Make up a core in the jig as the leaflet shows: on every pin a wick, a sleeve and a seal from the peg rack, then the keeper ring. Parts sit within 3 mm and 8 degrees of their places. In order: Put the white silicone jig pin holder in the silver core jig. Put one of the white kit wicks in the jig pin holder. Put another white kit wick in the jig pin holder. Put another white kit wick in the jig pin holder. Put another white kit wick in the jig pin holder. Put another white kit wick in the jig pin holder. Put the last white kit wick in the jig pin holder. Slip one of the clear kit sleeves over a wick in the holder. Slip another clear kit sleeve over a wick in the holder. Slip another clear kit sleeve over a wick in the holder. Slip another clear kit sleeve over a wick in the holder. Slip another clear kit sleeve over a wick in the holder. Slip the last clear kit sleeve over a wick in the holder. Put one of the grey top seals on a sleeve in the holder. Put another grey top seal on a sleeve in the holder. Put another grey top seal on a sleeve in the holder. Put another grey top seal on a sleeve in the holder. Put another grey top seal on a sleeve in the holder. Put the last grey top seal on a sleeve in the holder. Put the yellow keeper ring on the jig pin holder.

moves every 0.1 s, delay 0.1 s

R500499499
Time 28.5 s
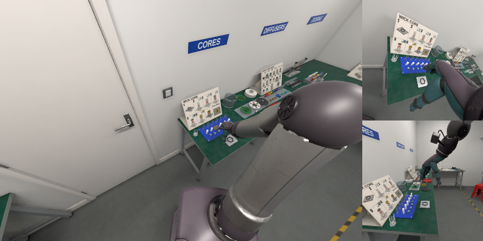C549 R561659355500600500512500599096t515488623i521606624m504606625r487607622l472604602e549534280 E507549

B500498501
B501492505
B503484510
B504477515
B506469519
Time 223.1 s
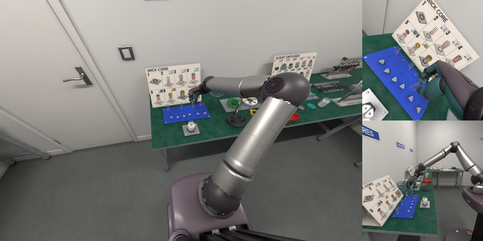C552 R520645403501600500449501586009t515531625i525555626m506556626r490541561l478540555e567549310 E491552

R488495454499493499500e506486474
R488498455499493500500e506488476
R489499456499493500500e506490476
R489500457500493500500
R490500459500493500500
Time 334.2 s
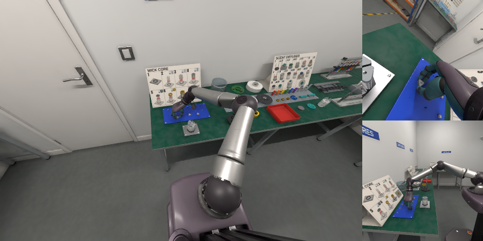C552 R494678398501600500403501476016t515531624i524563625m506562625r491540561l479540555e568593342 E491552

R500498499t500504499m500497500
R500496499l500500499
R500493500i499498499
R500491500t499504499i499497499
R500490500500495500500
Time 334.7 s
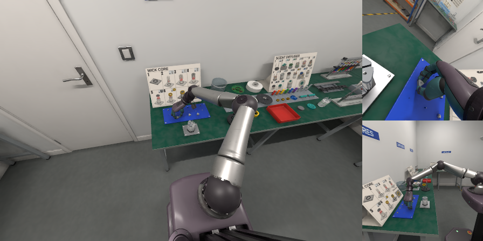C552 R494676398501600500403501476015t515532624i524562625m506561625r490541560l478540554e568592341 E491552

R500488498500489500500
R501488497500482500500
R503487495500478500500
R505486493500475500500e489508507
R506485492500474500500
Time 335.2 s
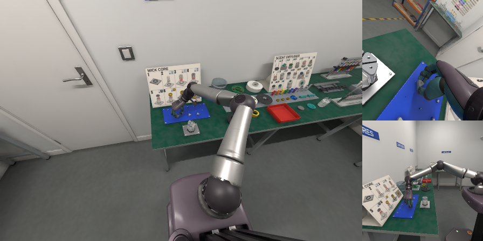C552 R494672398500600500409501458015t515532624i523562625m506561625r490541560l478540554e564593343 E491552

R508484490500473500500
R511483489499473500500
R512482487499473500500
R513481487499474500500
R513482486500474500500
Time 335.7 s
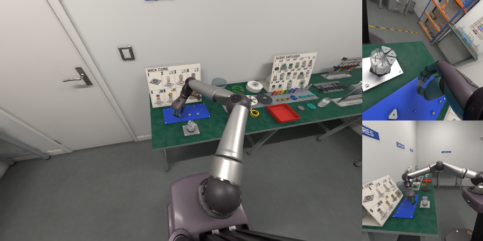C552 R498666394500600500430500428015t515532624i523562625m506561625r490541560l478540554e561593344 E491552

R513484485500474500500
R513484484500473500500
R513484484499473499500
R514485484499473499500
R514487484499474500500
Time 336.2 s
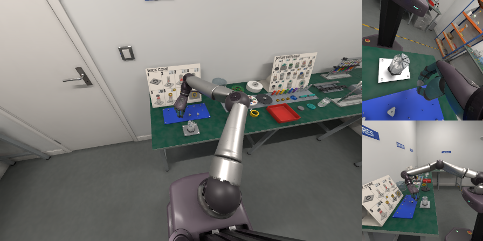C552 R503659388500600500461500408015t515532624i523562625m506561625r490541560l478540554e559590344 E491552

R514490484500474500500
R513491484500474500500e500494498
R512492484500473500500
R512493485499473499500
R512494485499473499500
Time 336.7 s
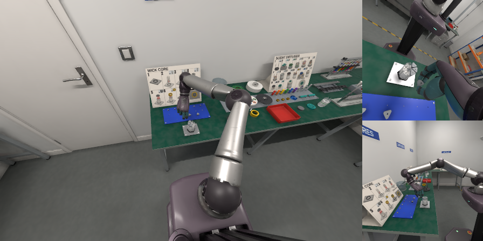C552 R508656382500600500496500400015t515532624i523562625m506561625r490541560l478540554e559586343 E491552

R512495486500474499500
R512496486500474500500
R513497485500473500500
R513497486499473500500
R513498486500473500500e506493495
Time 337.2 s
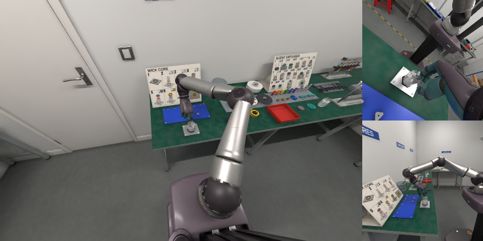C552 R513654377500600500533500405015t515532624i523562625m506561625r490541560l478540554e560582341 E491552

R513499486500474500500
R512499486500474500500i500499499m500497498
R511499487500475499500
R509500488500478499500
R508500489500485500500
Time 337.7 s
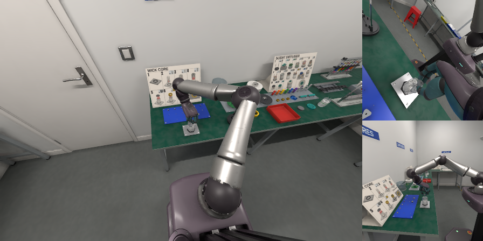C552 R518654371500600500564500423015t515532624i523562625m506560624r490541560l478540554e563578338 E491552

R507501491
R506502493
R505504495
R503505497
R501505498
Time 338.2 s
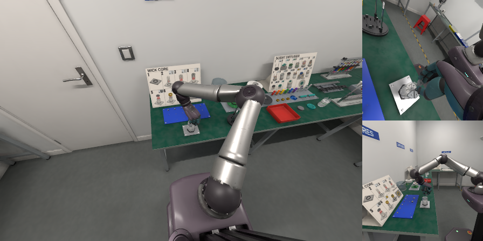C552 R520655369500600500571500430015t515532624i523562625m506560624r490541560l478540554e565577337 E491552

hold
R500502499
R500501500
hold
hold
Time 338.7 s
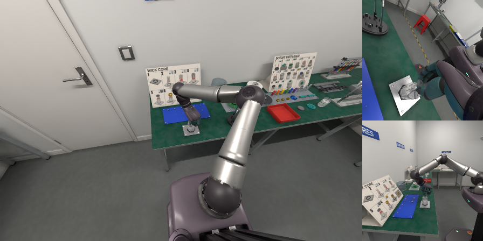C552 R520656369500600500571500430015t515532624i523562625m506560624r490541560l478540554e565578337 E491552

hold
hold
R500499499
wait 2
R500499499500496500500e502504501
R501500498500492501500e508514503
R501501498501489501500e514524505
R501501498501490501500e516530506
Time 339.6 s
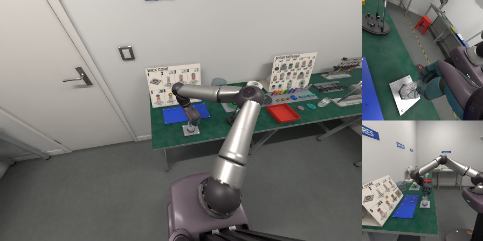C552 R520656369500600500574500433015t515532624i523562625m506560624r490541560l478540554e567581338 E491552

R501500499e512524505
Re507515503
hold
hold
hold
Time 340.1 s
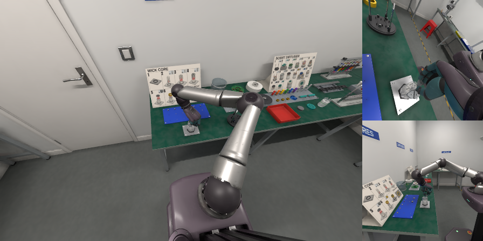C552 R520657369499600500579501439015t515532624i523562625m506560624r490541560l478540554e570588339 E491552

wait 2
R500500499
hold
R500501499
R500501499
R500502499
R500502499t501504499i500498500m500499500
R500502499
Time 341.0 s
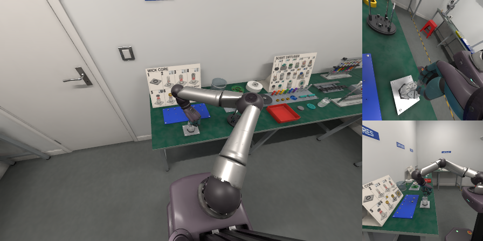C552 R520657369499600500579501439015t515532624i523562625m506560624r490541560l478540554e570588339 E491552

hold
R501502499
R501502499
R501503499
hold
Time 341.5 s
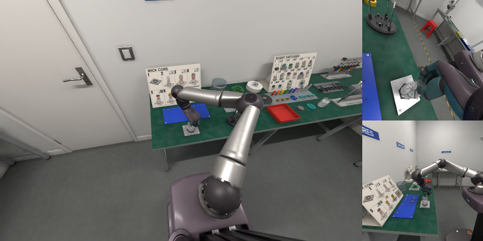C552 R520658369499600500579501439015t515532624i524563625m506560625r490541560l478540554e570588339 E491552

R500502499
hold
hold
hold
hold
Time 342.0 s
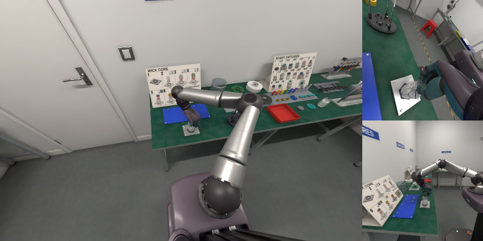C552 R520659368499600500579501439014t515532624i524563625m506560625r490541560l478540554e570589339 E491552

hold
Rt500502500i500499500m500499500
Rt500499500i500499500m500499500
Rt500498500i500502500m500502500
hold
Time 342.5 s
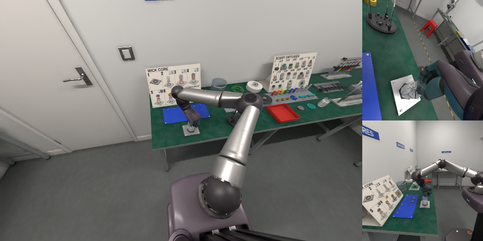C552 R520659369499600500579501439016t515530624i524563625m506561625r490541560l478540554e570589339 E491552

hold
Rm500503500r500500502l500500502
Rt500499500
R501498500l500500503
R501496500r500500502
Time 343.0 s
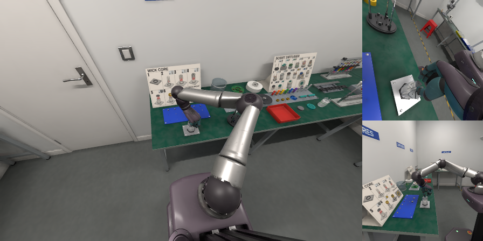C552 R520659369499600500579501439020t515530624i524565625m506565625r490541562l478540556e570589339 E491552

R501494500m500501500r500500502
R500493500t500499500i500501500r500500502l500500502
R500494499r500500502
R500495499
Rr500500501l501499501
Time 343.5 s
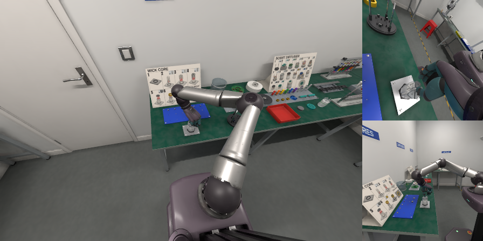C552 R520657369499600500579501439022t515529624i524566625m506565625r490541565l478540559e570587339 E491552

Rr500499501
R501498499
hold
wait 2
R500499501501500500500t500498500i500501500m500501500
R499499503
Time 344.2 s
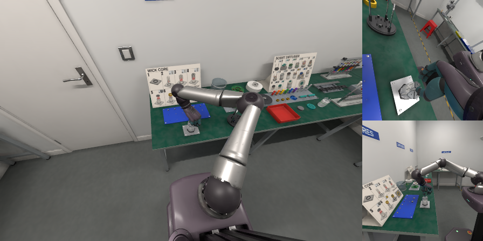C552 R520657369499600500579501439022t515529624i524566625m506565625r490540566l479539560e570587339 E491552

R499498507501503500500
R498497511500507500500
R498497513499514500500e488493502
R498498513499520500500e484485501
R499497513500525500500e484482499
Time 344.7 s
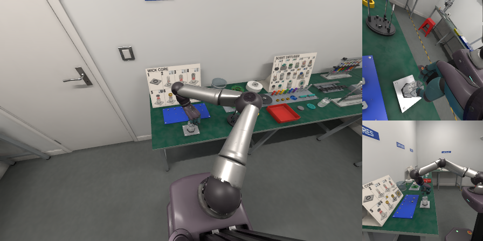C552 R519656372499600500573501432025t515527624i524566625m506566625r490540566l479539560e566585340 E491552

R499497513501526500500e488489500
R500497513501527500500
R499498513500527501500
R499499513500527501500
R499499513500527501500
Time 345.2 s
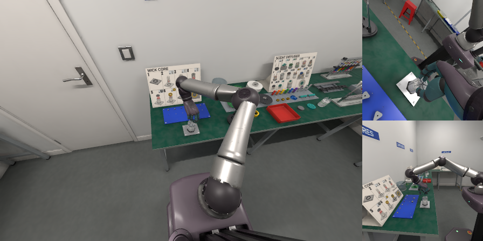C552 R519655378499600501544501410025t515527624i524566625m506566625r490540566l479539560e563583340 E491552

R499499513500527500500
R499499512500527500500
R499500512500526500500
R500499512500525500500
R500499509500518500500
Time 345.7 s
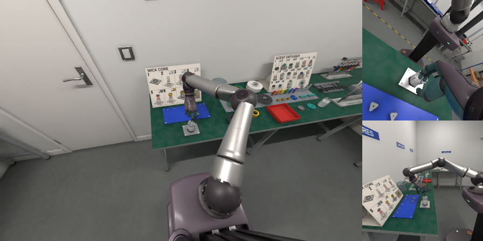C552 R518655383500600501509501400025t515527624i524566625m506566625r490540566l479539560e563586341 E491552

R501499505500511500500
hold
hold
hold
hold
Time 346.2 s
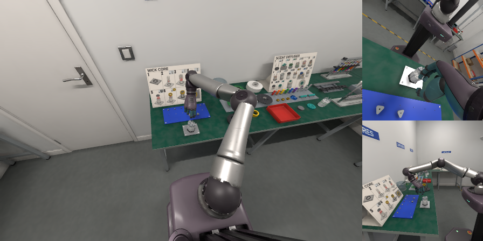C552 R519655385500600501496501400025t515527624i524566625m506566625r490540566l479539560e564586341 E491552

R499500503500508500500
R499501507500516500500e504508501
R499502511500523500500
R500504513500526501500
R499505514500527501500
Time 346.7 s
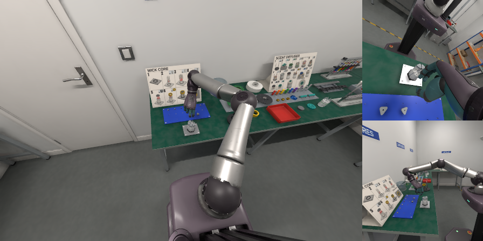C552 R518655388500600500475500403025t515527624i524566625m506566625r490540566l479539560e565589341 E491552

R499506514500527500500
R499507513500527500500
R499509513500526500500
R499509513501527500500
R499510513501527500500
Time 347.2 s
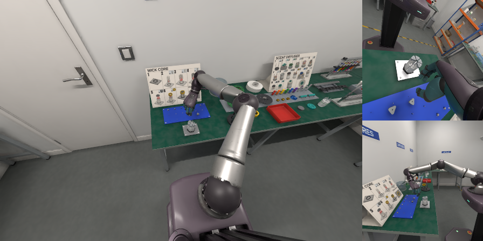C552 R518659394500600500442500419025t515527624i524566625m506566625r490540566l479539560e568591341 E491552

R498510512501527500500
R499511512500527501500
R498512513500527501500e513507496
R499512513500527501500e513507496
R498511512500527500500e513504494
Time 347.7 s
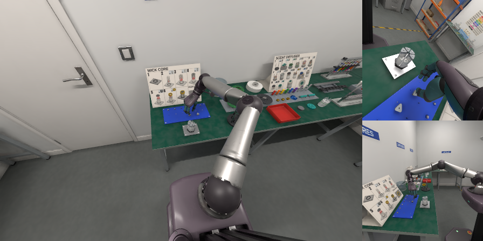C552 R517663400500600500416500446025t515527624i524566625m506566625r490540566l479539560e573593339 E491552

R498511510500526500500
R500510508501526500500
R500510507501527500500
R501509506501527500500
R500509505500527501500
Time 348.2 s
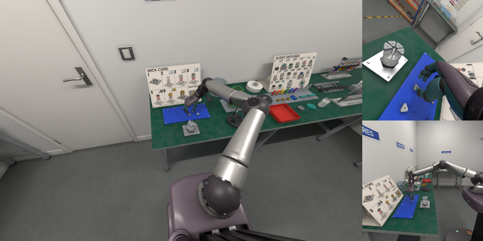C552 R517668403501600500402501479025t515527624i524566625m506566625r490540566l479539560e578592336 E491552

R500509504500527501500
R501509503500525501500
R500508502501519500500
R500509501
R500509500
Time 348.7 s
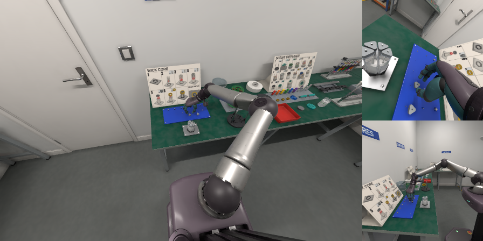C552 R517672405500600500400500509025t515527624i524567625m506566625r490540566l479539560e581589332 E491552

R500509500
R500508499
R500508499
R500508499
R500507499
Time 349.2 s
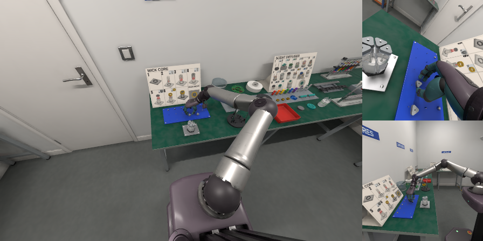C552 R517676405500600500401500511025t515527624i524566625m506566625r490540566l479539560e581590333 E491552

R500506499
R500505499
hold
R500502499
hold
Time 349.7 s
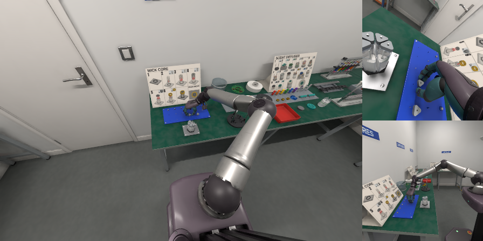C552 R517678405500600500401500511025t515527624i524567625m506566625r490540566l479539560e581591333 E491552

R499500499
hold
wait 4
Rt500504500i500495500m500496500
hold
hold
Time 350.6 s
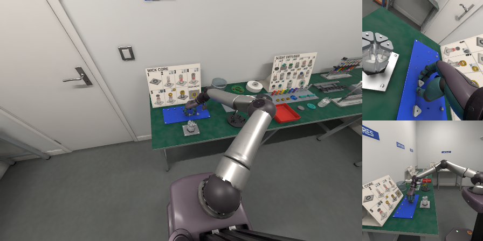C552 R517678405500600500401500511019t515529624i524563625m506563625r490540566l479539560e581591333 E491552

Rt500499500i500499500m500499500
Rt501503499i499498499m500499499r500500498l500500498
Rr500500497
Rm500499500r500500497l501500497
Rr500500497
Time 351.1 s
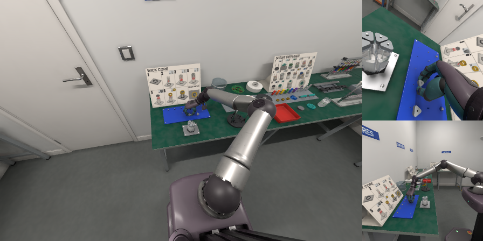C552 R517678405500600500401500511016t515531623i523562625m506562624r490540563l479539557e581591333 E491552

Ri500498500r500501498l501501498
Rt500502500r500501498l500501498
hold
Rt500503500m500498499
Rr500501499
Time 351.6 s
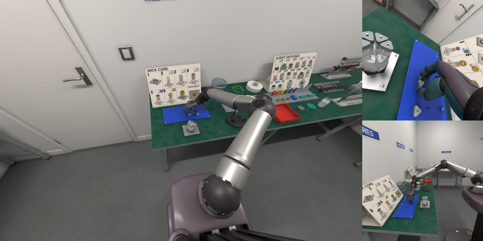C552 R517678405500600500401500511016t515530624i524561625m506562625r490541560l479540555e581591333 E491552

hold
Rt500504499i500497499
R500498499
R500496500
R500494500
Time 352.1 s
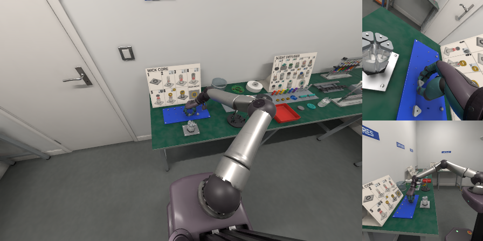C552 R517678405500600500401500511015t515531624i524561625m506561624r490542560l479540555e581591333 E491552

R500492499
R500490498500504500500
R500487498500510500500
R500485497500517500500
R501484495500521500500
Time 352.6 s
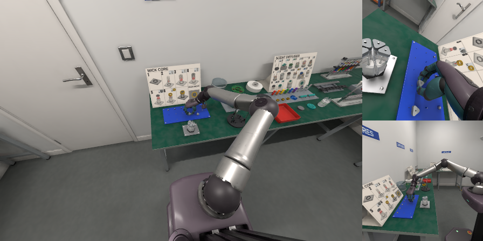C552 R517674405501600500402501519015t514531624i524561625m506561624r490542560l479540555e582587331 E491552

R501482493501524500500
R501481492501525500500
R501480491501525500500
R500479490500525500500
R500479488500525500500
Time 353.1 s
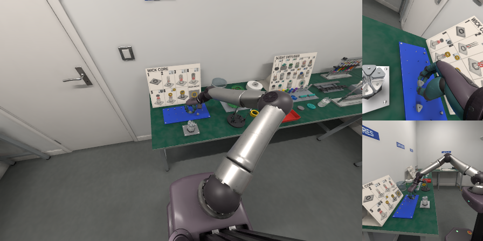C552 R517666402501600500414501550015t514531624i524561625m506561624r490542560l479540555e580572324 E491552

R499479487501526500500
R500480486501526500500
R500480486501525500500
R501482486500525499500
R501483484500525499500
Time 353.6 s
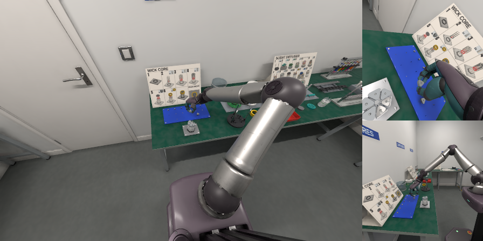C552 R517659397501600501436500577015t514531624i524561625m506561624r490542560l479540555e568553315 E491552

R502486484500525499500
R502489483501526500500
R502492484501526500500
R502495484501526500500
R502496484501525499500t502504499i499498500
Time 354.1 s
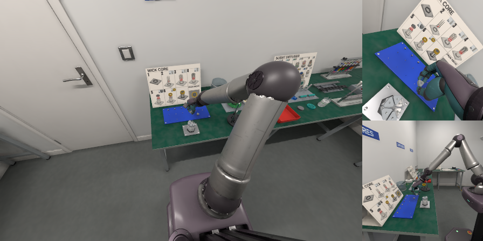C552 R518655391502600500467500594015t514531624i524561625m506561624r490542560l479540555e547540307 E491552

R502497483501525499500
R502497482501525499500
R502497481501525499500
R502496481501525499500
R502496482501525499500e437503476
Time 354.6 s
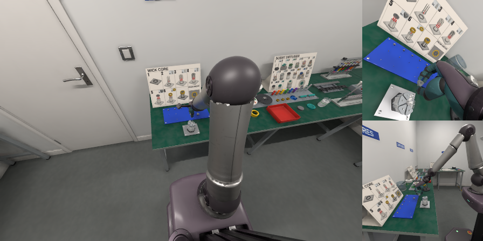C552 R518655384502600500501500600015t516531624i523562626m506561624r490542560l479540555e520536299 E491552

R503497482501525499500e439507476
R504498483500525499500e441511477
R503498485501522499500t500503499e448512479
R502499487501516500500e463509484
R501500489
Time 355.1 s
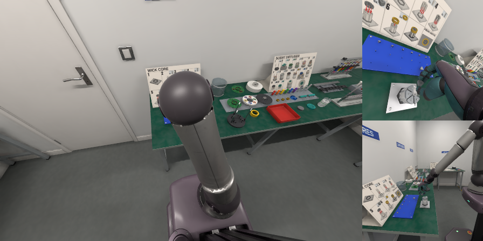C552 R519654378503600500531499595016t515531624i523561626m506561624r490542560l479540555e499539291 E491552

R502503493
R502505495
R502505497
R501504498
hold
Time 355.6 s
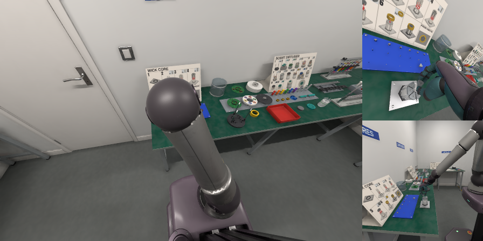C552 R519656376503600500535499594016t515531624i523561626m506561624r490542560l479540555e496540290 E491552

R501501498
hold
hold
R501500499t499504500
hold
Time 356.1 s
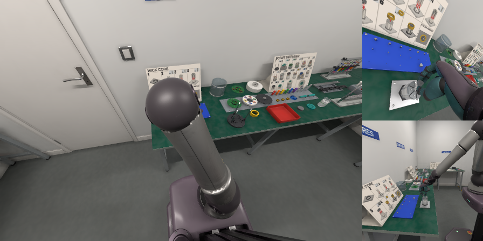C552 R519656376503600500534499594016t515531624i523561626m506561624r490542560l479540555e496540290 E491552

hold
hold
Ri500498499m500498500
Rt501503499r500500501
Rt501502499l500500501
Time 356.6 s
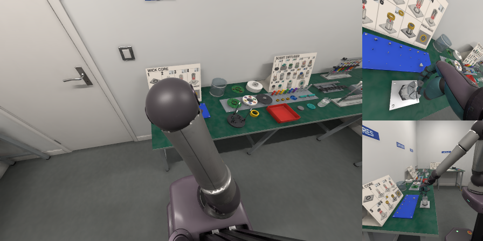C552 R519657376503600500534499594015t514531624i524561625m506561625r490542560l479540555e496541291 E491552

Ri500499500m500499500r500499502
Rm500499500r500499502l500500502
Rt501505499i500498500m500498499l501500501
Ri500497499m500497499r500500499l501500500
Rl500500499
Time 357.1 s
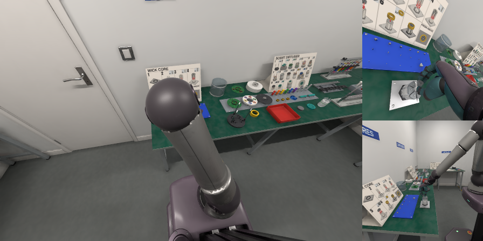C552 R519657376503600500534499594015t515531624i524561626m506561625r490541562l479540556e496541291 E491552

R502499499r500501498l500500498
Rm500498499
hold
Rt500504499i499498500
hold
